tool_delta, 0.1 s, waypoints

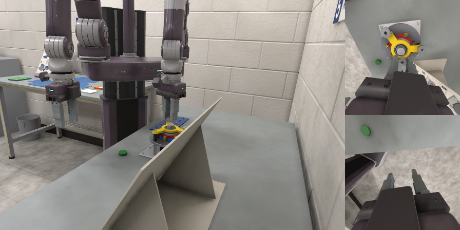R -324 262 702, 0 100 0, -30 0 -95, 50. L 3 259 787, 1 100 0, 77 -1 -64, 24. Base. Camera 409, 1 31 95, 100 -4 0

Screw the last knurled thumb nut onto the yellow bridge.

R501499500 L455482508501500477476 B500500500
